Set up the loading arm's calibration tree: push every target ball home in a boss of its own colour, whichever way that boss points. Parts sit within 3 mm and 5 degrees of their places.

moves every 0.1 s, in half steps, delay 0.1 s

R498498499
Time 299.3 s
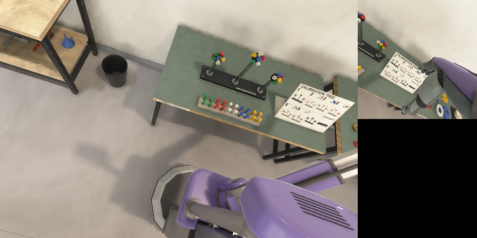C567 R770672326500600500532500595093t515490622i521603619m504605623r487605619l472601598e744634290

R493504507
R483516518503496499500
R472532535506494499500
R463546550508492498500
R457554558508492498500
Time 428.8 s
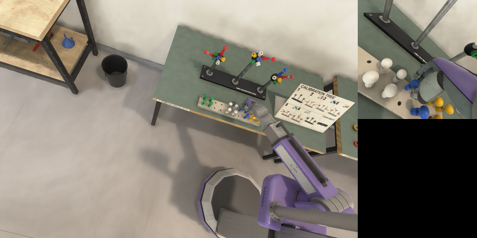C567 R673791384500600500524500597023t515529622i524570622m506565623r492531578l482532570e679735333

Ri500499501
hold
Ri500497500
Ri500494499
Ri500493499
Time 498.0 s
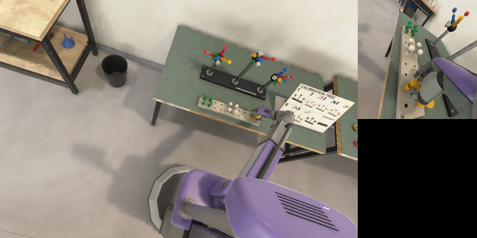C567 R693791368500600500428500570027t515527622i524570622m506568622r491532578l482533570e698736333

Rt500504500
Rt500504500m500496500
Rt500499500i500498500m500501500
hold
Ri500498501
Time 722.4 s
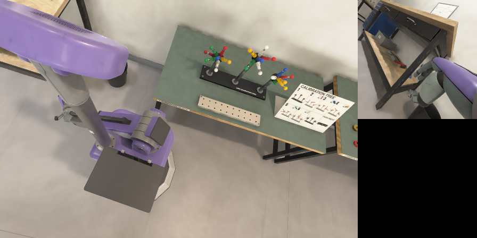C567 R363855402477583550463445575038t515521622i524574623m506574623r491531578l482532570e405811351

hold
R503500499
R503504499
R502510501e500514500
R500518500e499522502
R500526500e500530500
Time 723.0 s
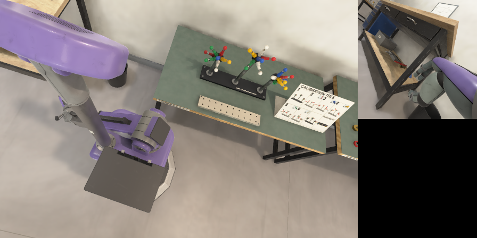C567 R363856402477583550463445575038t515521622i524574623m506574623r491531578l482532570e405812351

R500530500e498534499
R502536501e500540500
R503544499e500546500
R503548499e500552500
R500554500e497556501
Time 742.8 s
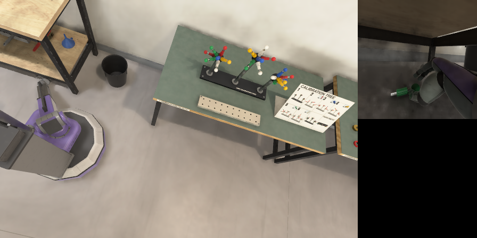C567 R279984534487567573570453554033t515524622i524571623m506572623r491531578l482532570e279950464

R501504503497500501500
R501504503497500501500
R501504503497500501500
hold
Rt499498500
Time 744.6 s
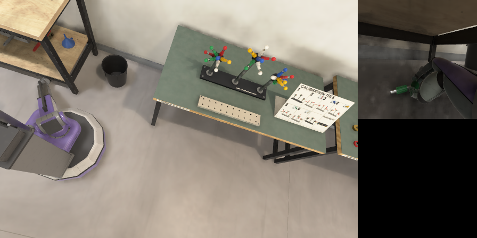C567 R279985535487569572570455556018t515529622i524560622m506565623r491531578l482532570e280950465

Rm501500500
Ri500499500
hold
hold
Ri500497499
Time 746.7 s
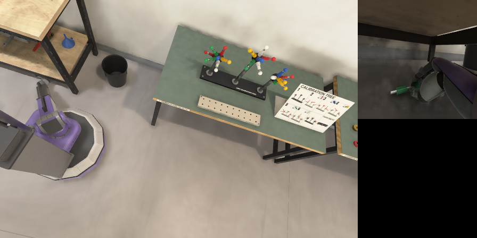C567 R278985531487569572570455556015t515531622i524557622m507564623r492529570l483531562e279949461

R493498478
R493498478
R493498478
R494498480
R494498480
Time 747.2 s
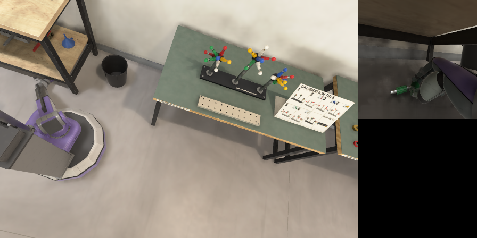C567 R276985525487569572570455556014t515531622i524557622m507564623r492529570l483531562e277949456

R493498478
R493500481
R498500489
Rt499505499
R500498500
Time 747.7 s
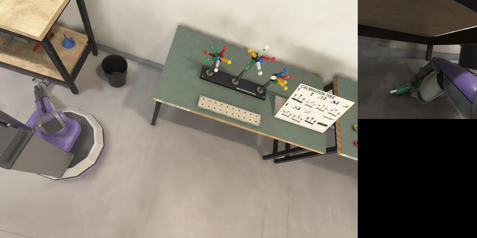C567 R275985520487569572570455556014t515531622i524557622m507564623r492529570l483531562e276949452

hold
hold
R495498489497500501500
R492498480
R489498473496500502500
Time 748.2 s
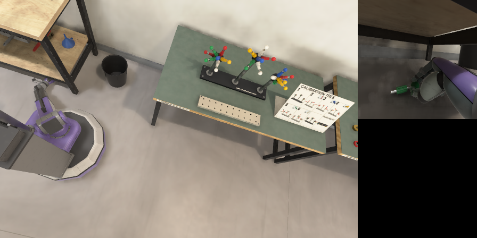C567 R274985520487569571570456556014t515532622i524557622m507564623r492529570l483531562e276949452

R488498471496500502500i500499500m499495498r500500498l501500500
R487498470496500502500t501504499i500499500m499496499
R485500471496500502500t501503499i500499500r500500497l501500499
R485500471494500501500t501503499i500498499m500496499
R487498470493500503500r499500497l501500499
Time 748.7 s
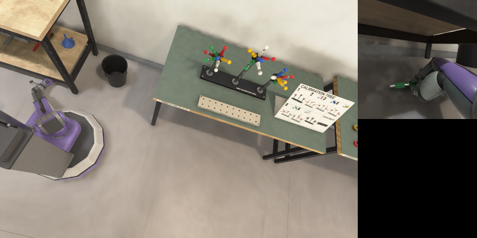C567 R271984512486571569571458557006t515537621i524556621m506562622r492529569l483531562e274947445

R487498470493500503500t501502499i500498499m500497499
R487498470493500503500
R487498470492500502500t500496502i500510502m500502501r499502510l499502510
R487496470492500502500t499499502i500506502m500499501
R485496468492500502500t499500502i500505501
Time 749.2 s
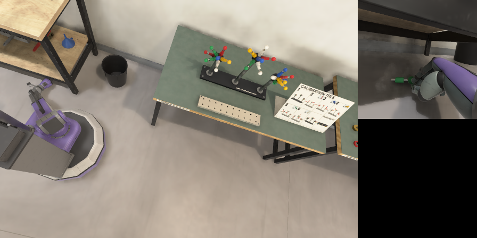C567 R267985504485575565572463559002t516539620i524555621m506558621r492529569l483531562e271944439

R485498468491500503500t500503501m500497501
R488498468491500503500t500504501i500498500m500496501
R486498467492500504500t500504500i500496499m500496500
R485498468493500503500t500504500i500496499m500495500
R487498470492500502500i500496499
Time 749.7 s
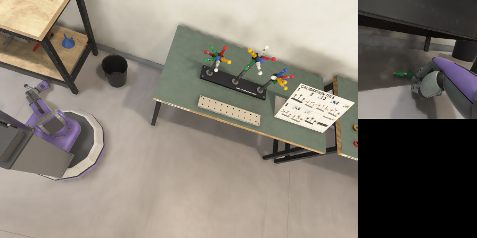C567 R264984495483579559572469562000t515541622i524558622m506555623r491531578l482532570e269940433

R487498470491498503500
R485496468491500503500i500497500
R487496470491500503500t500502499i500501500m500498499
R487498470492500502500t500507497i499499500m500496498r500499498l501500499
R487498470492500502500t501508497i499498500m500495498r500499496l501499496
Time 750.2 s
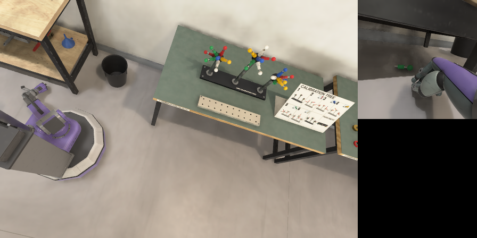C567 R260984487481583553573476564000t515543622i524554621m506552623r491531578l482532570e267936428

R487498470491500503500l502499496
R489498473492500504500r500499496l502499496
R488498478493500503500r500499496l501500496
R493500486r500499496l501500496
R499500494r500499496
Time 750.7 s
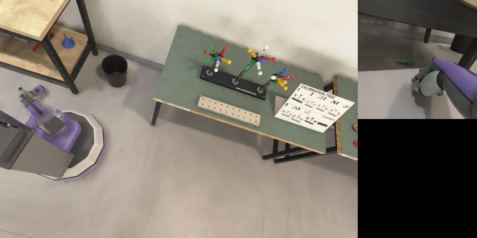C567 R256984480479586547574482565000t516544622i523554621m506551623r491530574l483531564e265933423

Rr500499496l501500498
Rr500499496
hold
R505498503500498500500t500504498i501500500m500499499r500500498
R512496510501496503500t500493500i501507502m500508500r500501502l500500502
R522494517501496503500t499482500i502515502m500517500r500502506l500501509
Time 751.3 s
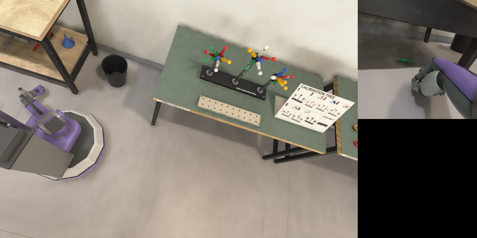C567 R257984479479586547573482566000t516544622i524555621m506552623r492529569l483531560e265933423

R531492523502494504500t499480500i500516501m501523501r500501506l499501509
R531492525502494504500t499483500i499512500m500515499r500500505l499501505
R532494528501494506500i499507499r500501503l499500502
R529494529501494506500t500496500i500503499m499500499l500501502
R526496529502494504500l500501503
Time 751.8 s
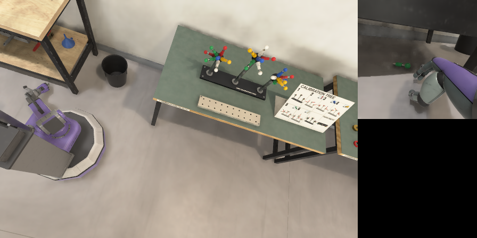C567 R264983486473585546570485570035t515523622i524572623m507573623r492530577l482532568e274932427

R523496530501494503500
R522498532501496503500
R520498532502496504500
R516498534
R512500532502496501500
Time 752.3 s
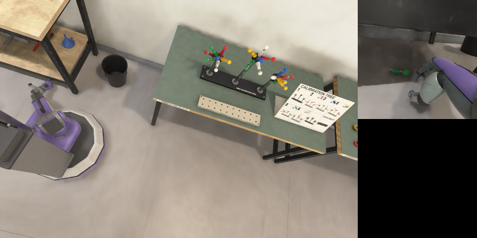C567 R270983494468583545567486573036t515522622i524573623m506573623r492531578l482533570e282932433

R511500531502496501500
R510500533501496503500
R511500534501498503500
R509500530501498503500
R508500527502498501500
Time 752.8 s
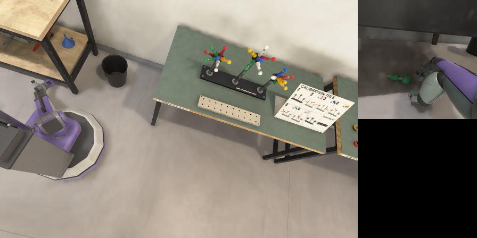C567 R272983502466583545565487575036t515522622i524573623m506573623r492531578l482533570e286932441

R505500518502498501500
R503500509
hold
R500498500
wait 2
R496500502
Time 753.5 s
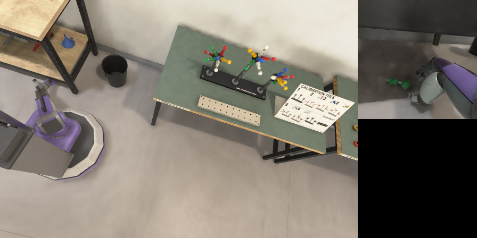C567 R273984506465582545565487575036t515522622i524573623m506573623r492531578l482533570e287933444

R491502506
R489502509
R489502509
R490504508
R490504508
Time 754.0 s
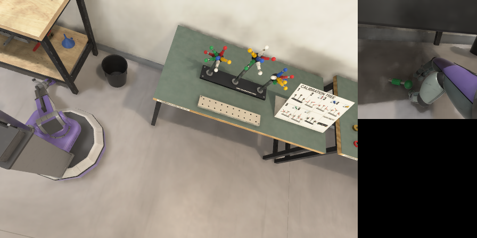C567 R271984507465582545565487575036t515522622i524573623m506573623r492531578l482533570e285934446

R490504508
R490502508
R491502506
R494504506
R494504506
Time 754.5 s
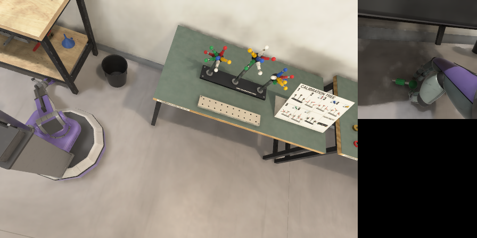C567 R269986509465582545565487575036t515522622i524573623m506573623r492531578l482533570e283935448

R495504504
hold
hold
hold
R501502503498500503500t500502500i500498500m500497500
R501502503494500506500t500501500i500501500m500499500
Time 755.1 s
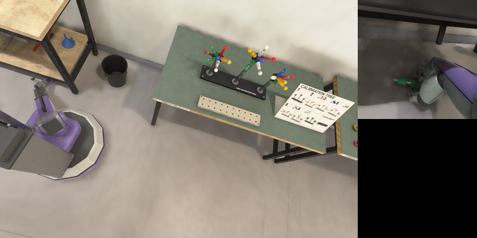C567 R268986510464582545564487575035t515523621i524573623m506573623r492531578l482533570e282936448

R501502503494500506500t501506499i499498500m500497499r500499497l501499498
R499502502495500504500t500506499r500499496l501499496
R499502502r500499496
Rt500503500i500498500m500497500r500499496l501499496
R499502502499500502500t500502500r500499496l501500496
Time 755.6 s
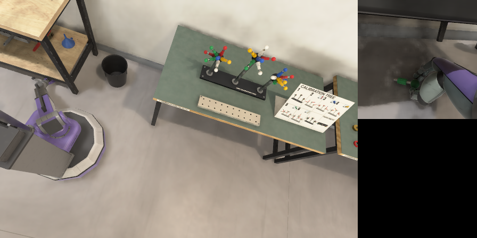C567 R268987510462583541565492576028t515528621i523571623m506571622r492530575l482532567e284935450

Rt500502500r500499496l501500496
Rt500502500i500498500m500496500r500499496l501500497
Rt500495501i501500500m500500501r500500504l499501508
Ri500501500
Ri500501500
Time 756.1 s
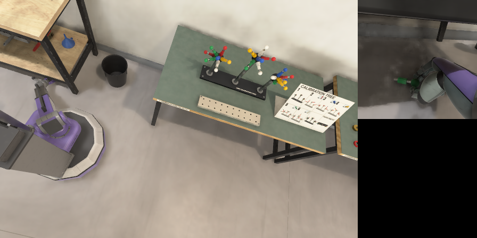C567 R268987510462583541565492576024t515530621i523569623m507570622r492529571l483531563e284935450

Rt500501501i500499500m500499501r499502503
Rt500504500i500497500m500496500
Ri500497500
Rt500505500i500497500m500496500
Ri500497500m499495500
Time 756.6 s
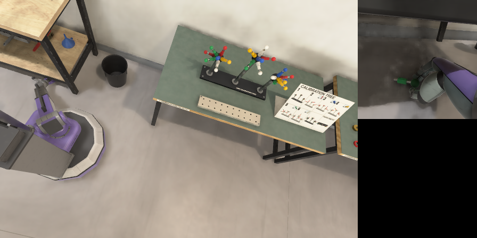C567 R268987510462583541565492576025t515529622i524568623m507570623r491531578l481532571e284935450

R497502501t500503500i500496500
Rt500498500i500501500
Rm500494500
hold
Rm500493499
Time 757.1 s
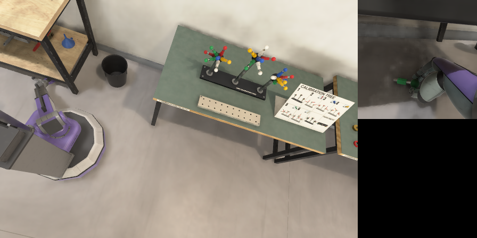C567 R268986510462583541565492576024t515529622i524567623m507569623r491531578l481532571e284935450

Rm499492499
hold
Rm499492499
Rm499491499
hold
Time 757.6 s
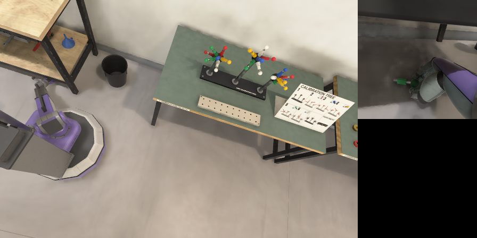C567 R268986510462583541565492576024t515528622i524568623m507568624r491531578l481532571e284935450

R496504499m499490498
R496502499m499489498
Rm499488498
hold
R498502499t500505499i500499500m499493497r500500499l501500499
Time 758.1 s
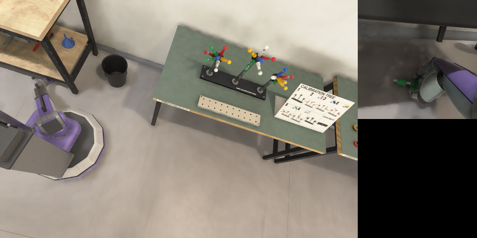C567 R268986510462583541565492576023t515528622i524568623m507565625r491531578l481532571e284934450

R498500499t500508498i499497500m499491496r500499496l501499497
R497498498l502499496
R496494495t500507498i500497499r500499496l502499496
R497490493r500499496l502500496
R498488492t500505499i501500500m500494498r500499496l501500497
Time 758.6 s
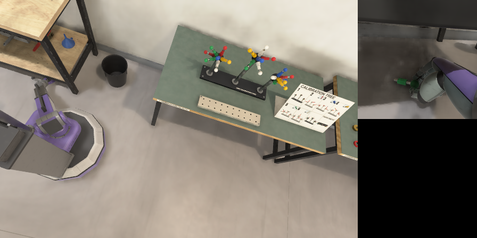C567 R268986510461583541565493576019t516529622i523565623m506563625r491530575l483531567e283934449

Rt499505499r500499496
R499496497r500500496
hold
hold
R498498499
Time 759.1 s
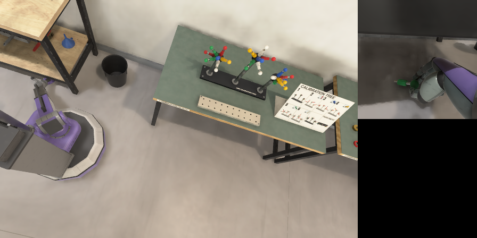C567 R267984508461583541565493576020t515529622i524565623m506563625r491530571l483531563e283932448

R497498491
R495498482
R493498478
R491496477
R492496476
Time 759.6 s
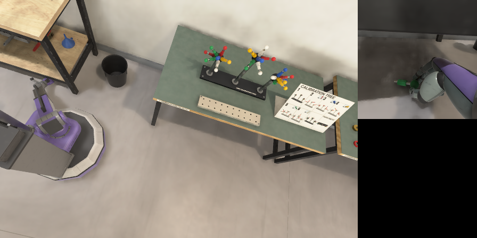C567 R266984505461583541565493576020t515529622i524565623m506563625r491530571l483531563e283932446

R492496473
R491496470
R490494467
R492490466
R491488463
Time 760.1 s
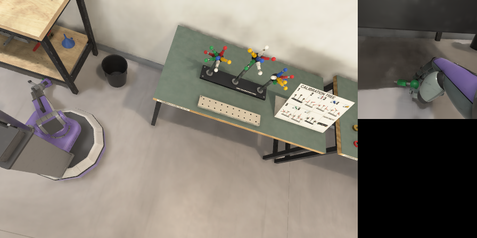C567 R264983498461583541565493576020t515529622i524565623m506563625r491530571l483531563e281931439

R491488463
R491486463
R490486460
R491486458
R490488460
